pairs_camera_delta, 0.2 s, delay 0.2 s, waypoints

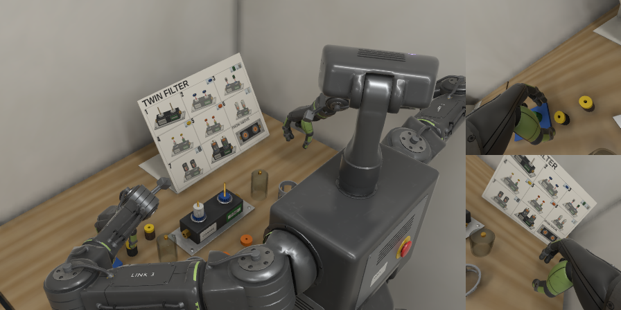R 194 -44 1517, -1 78 62, -71 -44 54, 42, tips 15 18 125, 23 75 125, 6 75 125, -10 40 66, -21 39 60. L -284 212 1293, -1 78 63, 83 36 -42, 53, tips 15 -13 124, 24 -81 125, 7 -81 125, -10 -40 66, -21 -39 59. Base. Camera 1862, 1 -78 -62

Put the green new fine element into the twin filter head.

R: position x=+0 y=+0 z=-1 grip=+1 thumb thumb_x=+0 thumb_y=+0 thumb_z=-1 index index_x=+0 index_y=+0 index_z=+0 middle middle_x=+0 middle_y=+0 middle_z=+0 ring ring_x=+0 ring_y=+0 ring_z=+0 little little_x=+0 little_y=+0 little_z=+0 | L: position x=-37 y=+11 z=-17 rotation rx=-0.1 ry=+0.0 rz=-0.1 grip=-1 index index_x=+0 index_y=+0 index_z=+0 ring ring_x=+0 ring_y=+0 ring_z=+0 little little_x=+1 little_y=-1 little_z=+0 | base forward=+0 left=+0 turn_left=+0.0
